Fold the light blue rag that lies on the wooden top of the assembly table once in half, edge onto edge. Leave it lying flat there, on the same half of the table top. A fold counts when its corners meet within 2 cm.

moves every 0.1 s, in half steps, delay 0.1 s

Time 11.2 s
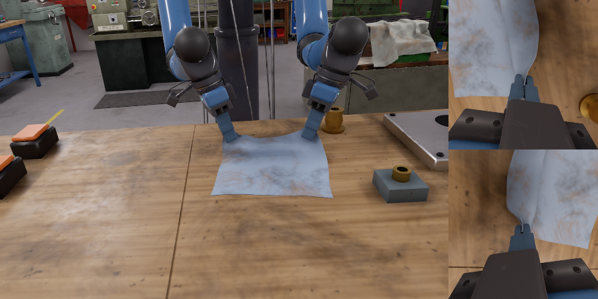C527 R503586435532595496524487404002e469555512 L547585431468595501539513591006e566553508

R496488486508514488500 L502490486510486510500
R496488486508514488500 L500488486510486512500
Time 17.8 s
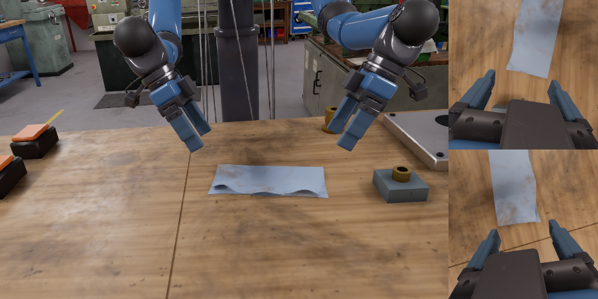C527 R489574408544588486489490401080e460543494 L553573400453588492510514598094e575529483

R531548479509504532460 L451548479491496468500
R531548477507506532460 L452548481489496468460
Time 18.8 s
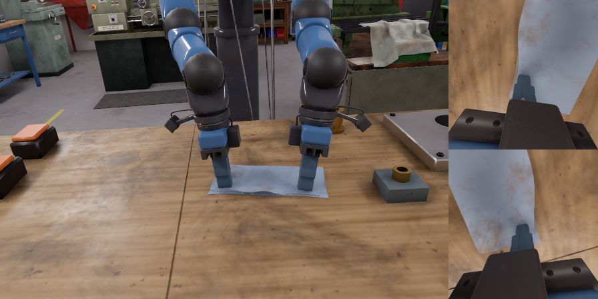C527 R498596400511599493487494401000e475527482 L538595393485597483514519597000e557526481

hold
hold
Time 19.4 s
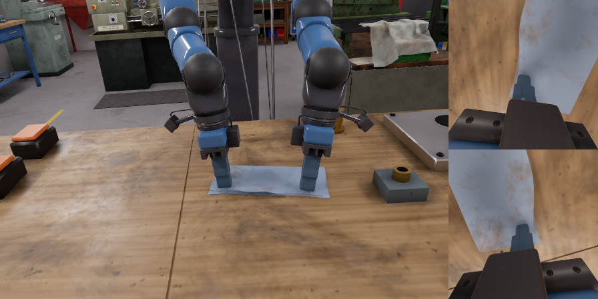C527 R498596400511599492487494401000e475527482 L539596393485597483514519597000e557526481

R496506498 L512502496
hold
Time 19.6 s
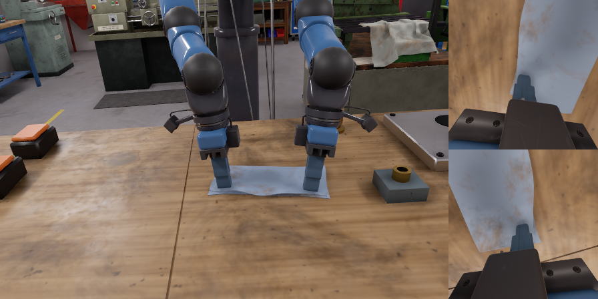C527 R498596400511599492487494401000e475526482 L541595393485597483514519597000e558525481

R496506500
L500502500500500498500
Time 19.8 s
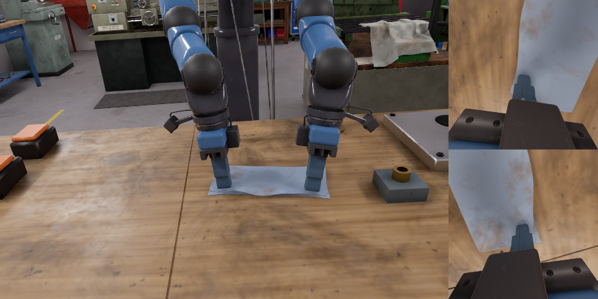C527 R498596400511599492487494401000e475526481 L541596393485597483514519597000e559525481

hold
hold
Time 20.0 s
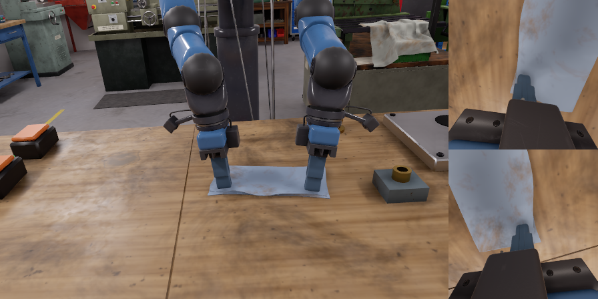C527 R498596400511599492487494401000e475526481 L541596393486597483514519597000e559525481

R496492502 L500490498
R496476502500502500540 L502472498500500500540
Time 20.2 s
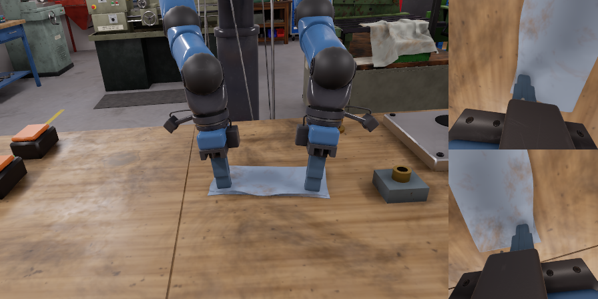C527 R498595400511599493487494401000e475526481 L541595393486598483514519597000e558525481

R490450504500500500540 L510448500500500500540
R480430509500500500540 L520430505500500500540
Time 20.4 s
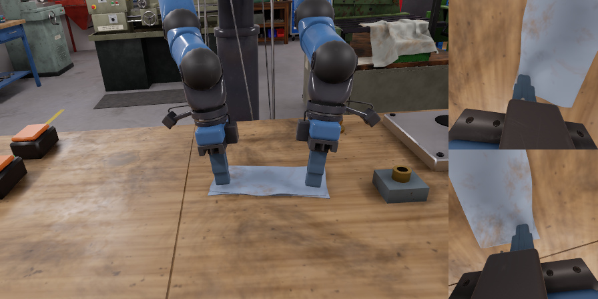C527 R497592400511599493487494401000e475528482 L542591392486598483514519597000e559526481

R466420515500500500540 L536420507500500500540
R456422519500500500540 L550422507500500500540
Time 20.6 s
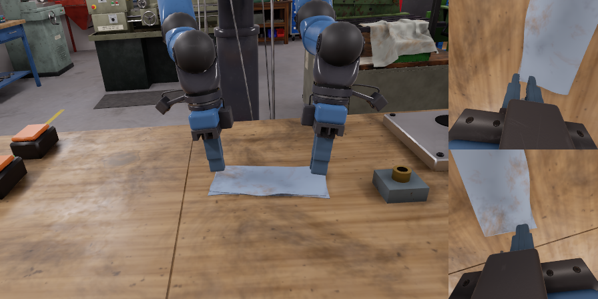C527 R494584401511599492487494401003e473530484 L544583393486597483514519597022e560528482

R446434519500500500540 L558436503500500500540
R444452517502500500540 L558454499500500500540
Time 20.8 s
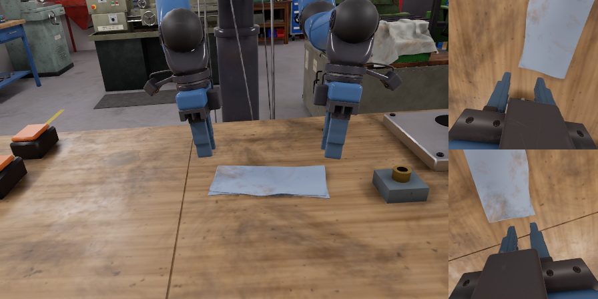C527 R489575403511599492487493401032e471532485 L551575393486597482514520597051e562529483

R466476511502500500540 L536476499502500500536
R490494504502500500540 L512492500
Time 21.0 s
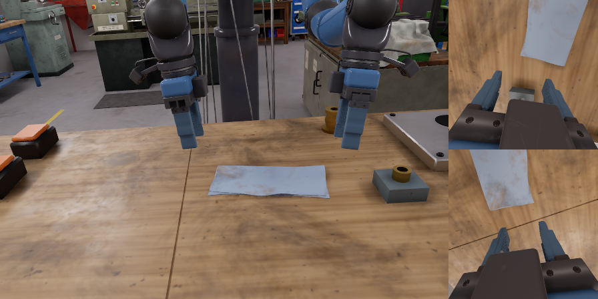C527 R483571405511599492486493401061e468534486 L557570393486597482513519597079e565528482

L500498500500500500500
hold
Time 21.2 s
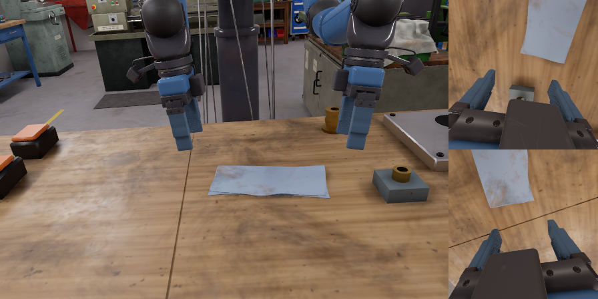C527 R483571405511599492486494401090e467534486 L557570393486598483513519597094e566528482

hold
hold
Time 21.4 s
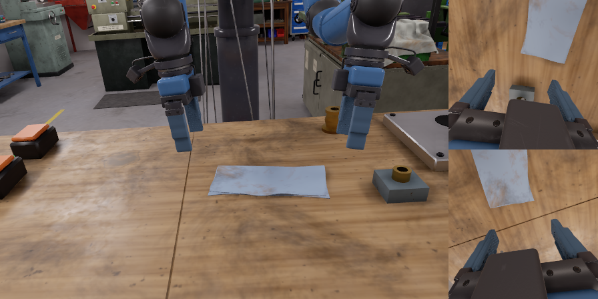C527 R483571405511599493486494401094e467534486 L557570393485597483513519597094e566528482

hold
hold
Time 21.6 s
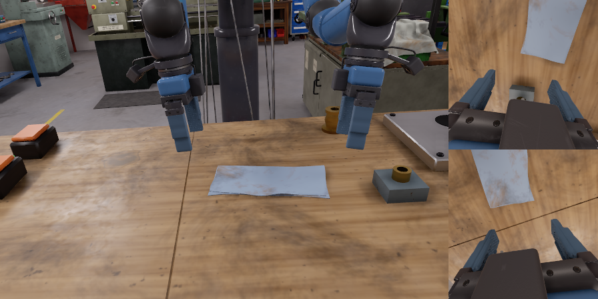C527 R483570405511599493486494401094e467534486 L557570393486597483513519597094e566528482

hold
hold
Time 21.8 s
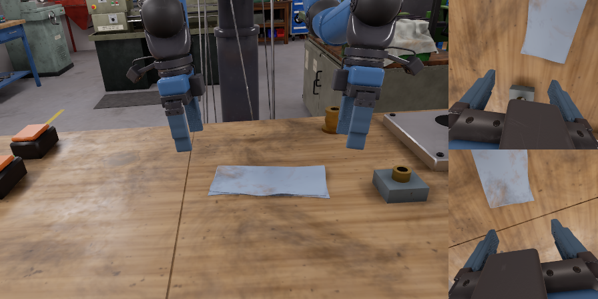C527 R483571405511599493486494401094e467534486 L557570393486597483513519597094e566528482

hold
hold
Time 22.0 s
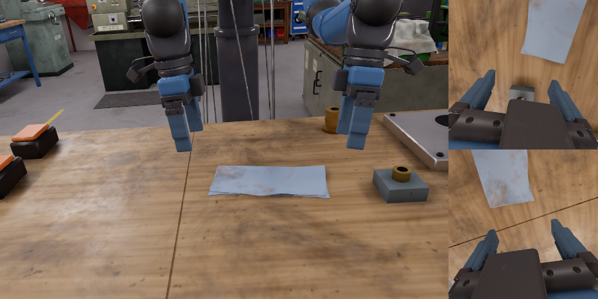C527 R483571405511599493486494401094e467534486 L557570393486597483513519597094e566528482

hold
hold
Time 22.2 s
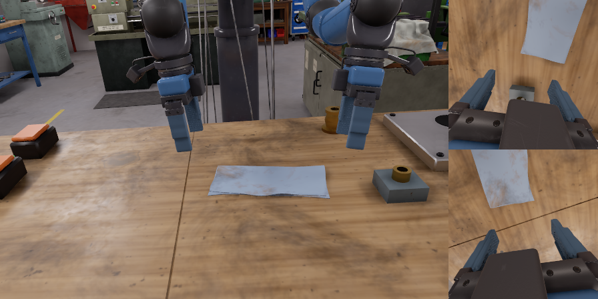C527 R483570405511599493486494401094e467534486 L557570393486597483513519597094e566528482

hold
hold
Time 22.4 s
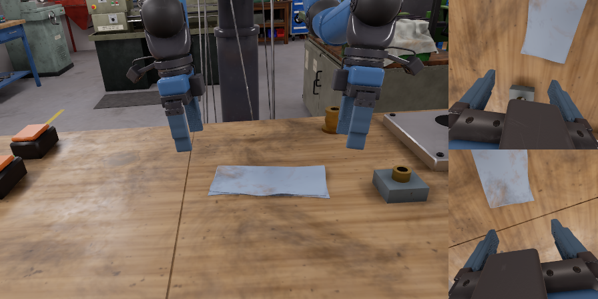C527 R483571405511599493486494401094e467534486 L557570393486597483513519597094e566528482

done
